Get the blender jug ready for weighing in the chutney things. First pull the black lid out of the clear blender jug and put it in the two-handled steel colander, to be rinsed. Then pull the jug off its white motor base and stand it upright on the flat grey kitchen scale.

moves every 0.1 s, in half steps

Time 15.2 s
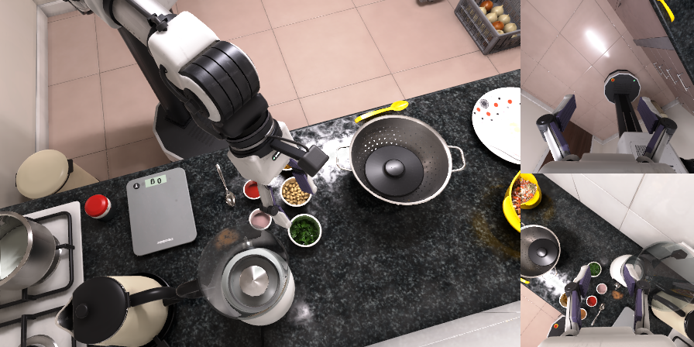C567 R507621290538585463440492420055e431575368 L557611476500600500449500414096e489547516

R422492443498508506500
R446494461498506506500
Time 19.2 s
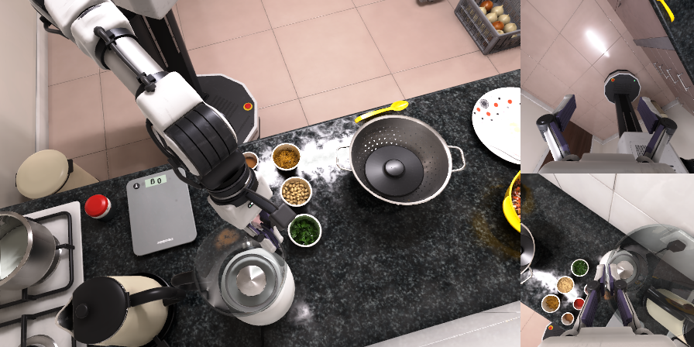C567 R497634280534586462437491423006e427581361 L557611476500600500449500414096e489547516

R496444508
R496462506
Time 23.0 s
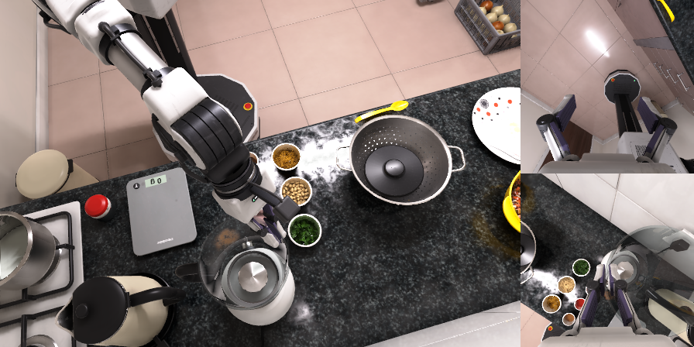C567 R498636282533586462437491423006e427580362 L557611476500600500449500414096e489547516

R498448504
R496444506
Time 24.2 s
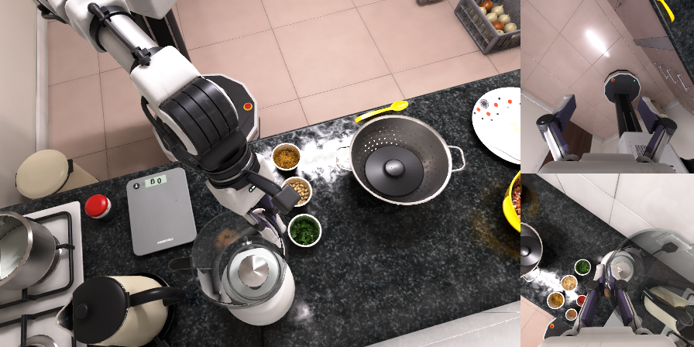C567 R497627282533586461436490424007e426577363 L557611476500600500449500414096e489547516

R436492538496526504500
R417490551498534506500
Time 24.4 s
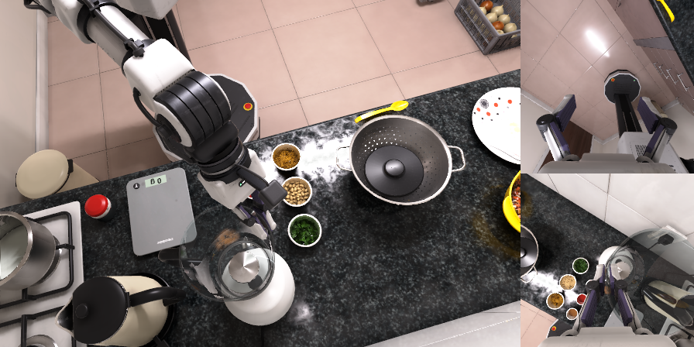C567 R492627285529586458430489429007e421572365 L558611475500600500449500414096e489547516

R403488560498538504500
R399492560500540504500
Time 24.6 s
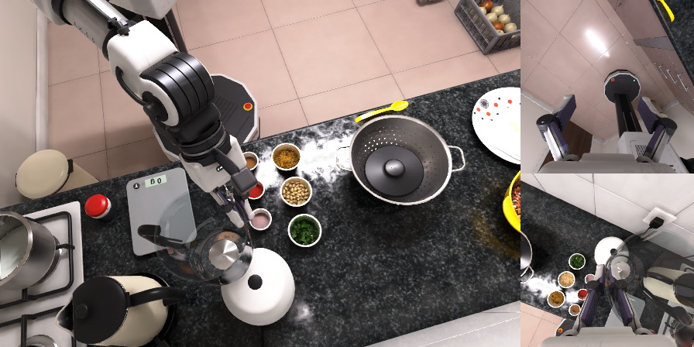C567 R483627290523586454422488439007e412565368 L557610476500600500449500414096e489547516

R401504556500540504500
R401522550500538504500
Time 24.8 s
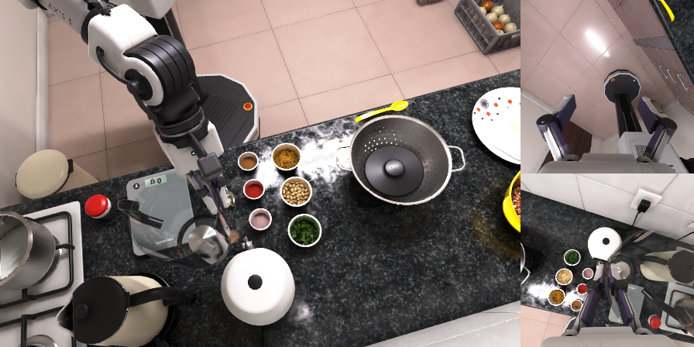C567 R473627295517586452414488450007e404561369 L557610476500600500449500414096e489547516

R405540548500536504500
R407556548500536504500
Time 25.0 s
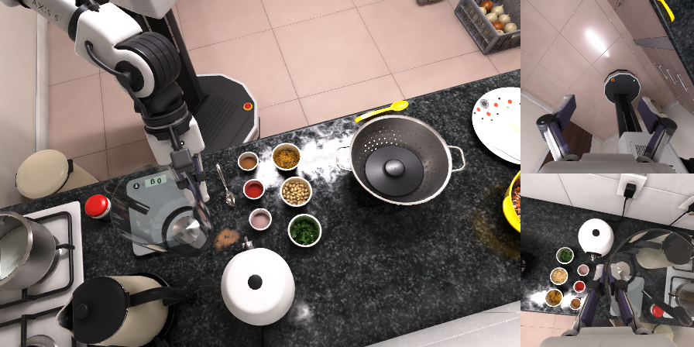C567 R464631299511586449409489461007e395560369 L557611476500600500449500414096e489547516

R411566545502536504500
R414572541502534504500
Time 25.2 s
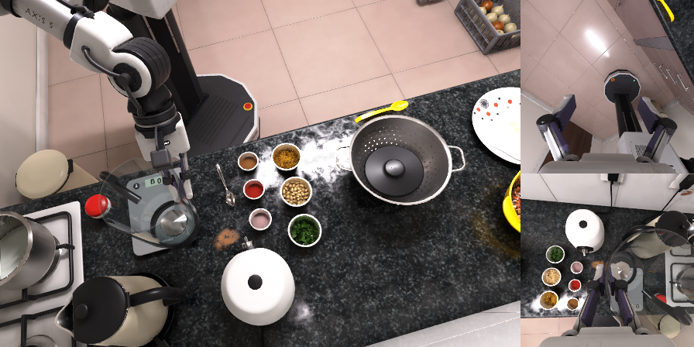C567 R456638303506585448405489472007e388561367 L557611476500600500449500414096e489547516

R416576539502532506500
R420580539502530506500
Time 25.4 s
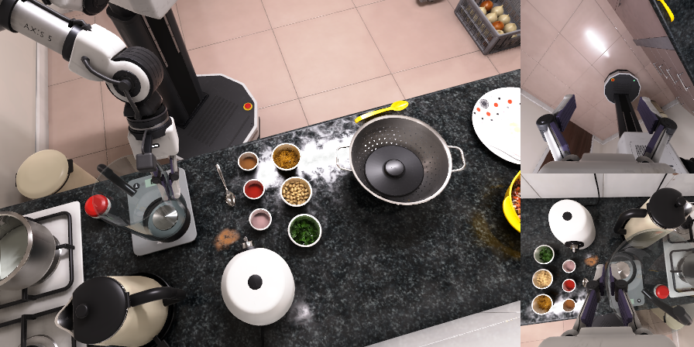C567 R448646307500586448402490482007e382565364 L557611476500600500449500414096e489547516

R426580537502526506500
R436578532502524506500
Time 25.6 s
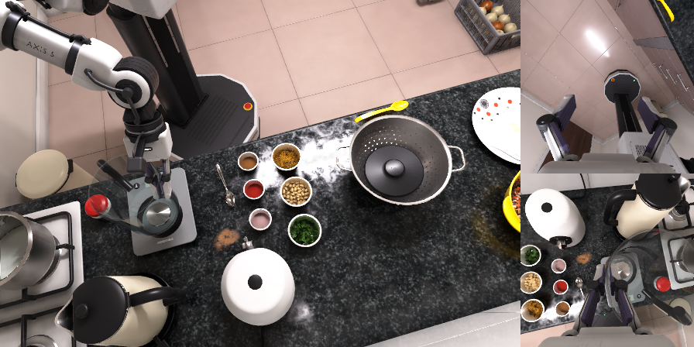C567 R441654310496586448401490491007e376570359 L557611476500600500449500414096e489547516

R455568525502516506500
R473558518502510506500
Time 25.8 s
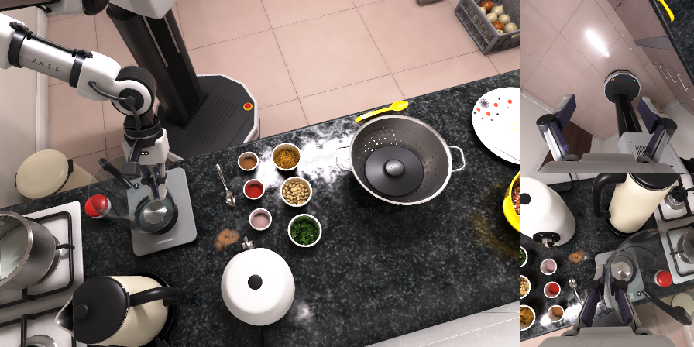C567 R437662312493586449401490497007e374576356 L557610476500600500449500414096e489547516

R487542511
R492530506
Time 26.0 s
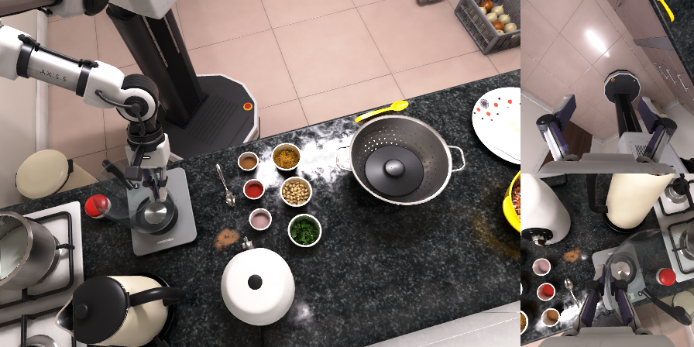C567 R435667312492586449401489498007e374578354 L557611476500600500449500414096e489547516

R496516504
R496508504
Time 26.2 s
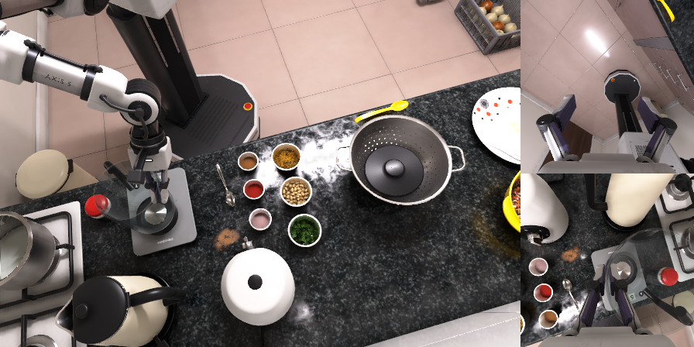C567 R435669312491586450401489498007e375579353 L557611476500600500449500414096e489547516

hold
hold
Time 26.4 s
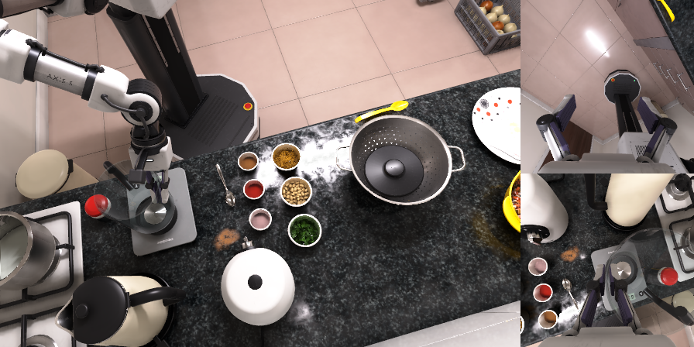C567 R435669313491586450401489498007e375579353 L557611476500600500449500414096e489547516

hold
R496508502502500500533
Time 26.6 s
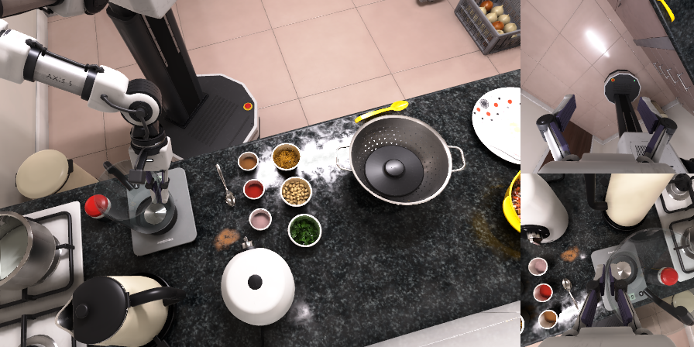C567 R435669312491586450401489498007e375579353 L557611476500600500449500414096e489547516

hold
hold
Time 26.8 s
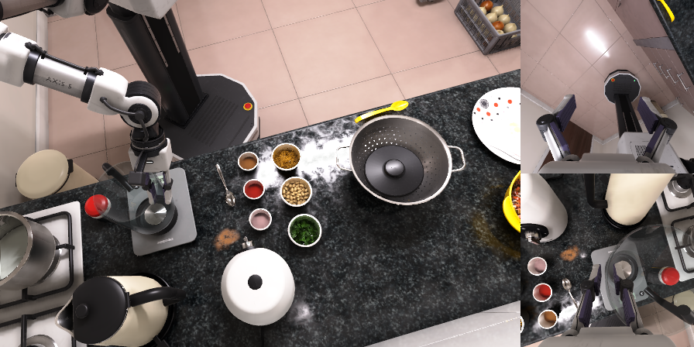C567 R435671312491587451401489498032e375580353 L557611476500600500449500414096e489547516

hold
R498494504
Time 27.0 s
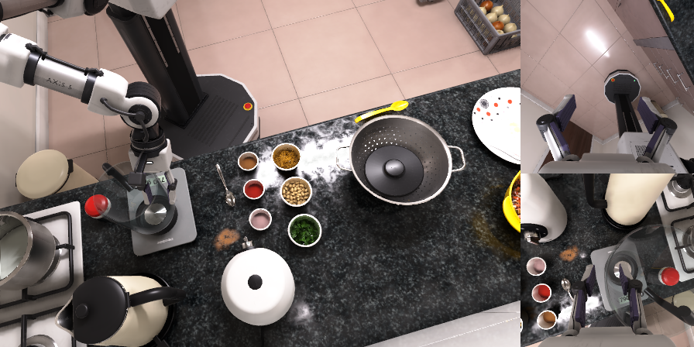C567 R435671312491587451401489498040e375580353 L557611476500600500449500414096e489547516

R498484504
R498472504500500500506
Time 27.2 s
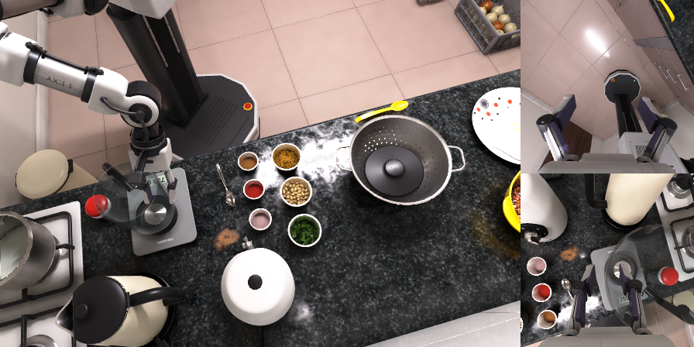C567 R435670312491587451401489498040e375580353 L557611476500600500449500414096e489547516

R498452506
R500436508498500500508
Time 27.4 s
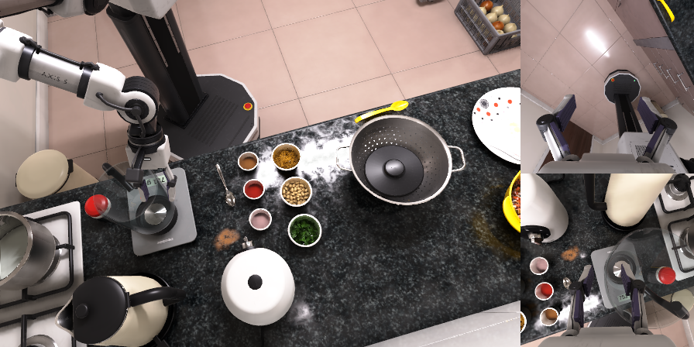C567 R435666313491587451401489498046e373578354 L557611476500600500449500414096e489547516

R505428510
R511426509500500502512
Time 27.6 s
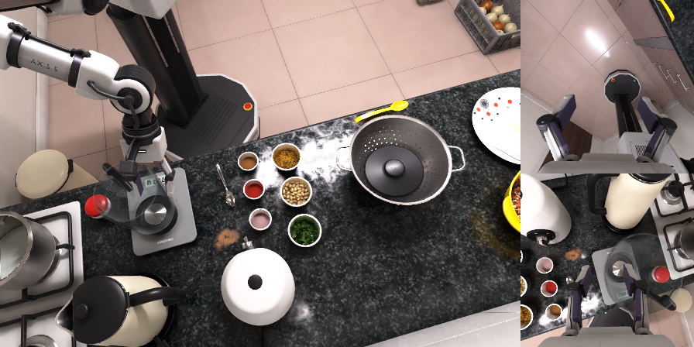C567 R435659313491586450401489498052e373574357 L557611476500600500449500414096e489547516

R522420507
R534420504500500500508
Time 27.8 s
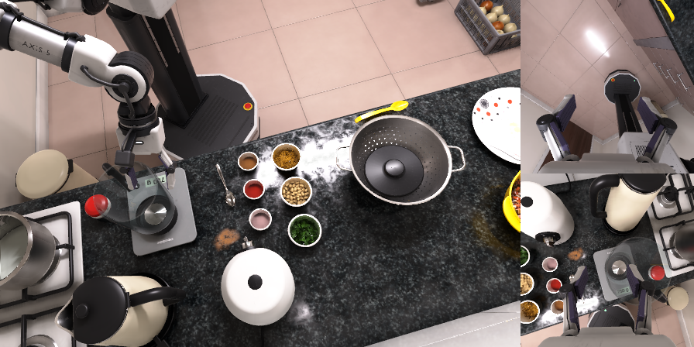C567 R437651314491586451401488498064e375569361 L557610476500600500449500414096e489547516

R532434504
R524452503
